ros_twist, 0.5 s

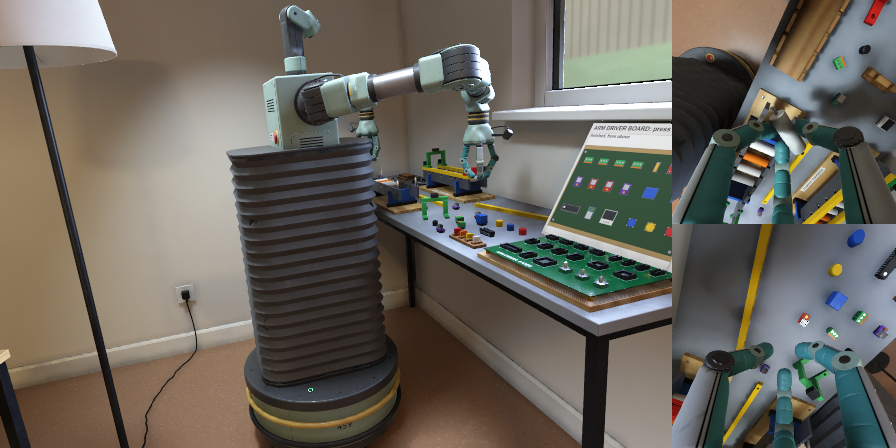R 500 -244 860, 1 0 -100, -100 1 -1, 30, tips 0 -23 147, 20 12 147, -20 12 147. L 346 302 888, 0 4 -100, 51 86 3, 20, tips 0 22 146, 13 -10 145, -13 -10 145. Base. Camera -276 -1470 1093, 24 94 -24, 96 -27 -10

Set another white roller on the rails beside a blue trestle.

right_twist: {linear: {x: 0.000, y: -0.001, z: 0.000}, angular: {x: 0.00, y: 0.00, z: 0.00}}
right_gripper: {position: 0.030}
right_thumb: {thumb_x: 0.000, thumb_y: 0.000, thumb_z: 0.000}
right_index: {index_x: 0.000, index_y: 0.000, index_z: 0.000}
right_middle: {middle_x: 0.000, middle_y: 0.000, middle_z: 0.000}
left_twist: {linear: {x: 0.008, y: -0.091, z: -0.102}, angular: {x: -0.04, y: -0.01, z: 0.71}}
left_gripper: {position: 0.005}
left_thumb: {thumb_x: 0.000, thumb_y: 0.000, thumb_z: 0.000}
left_index: {index_x: 0.000, index_y: 0.000, index_z: 0.000}
left_middle: {middle_x: 0.000, middle_y: 0.000, middle_z: 0.000}
cmd_vel: {linear: {x: 0.000, y: 0.000}, angular: {z: 0.000}}
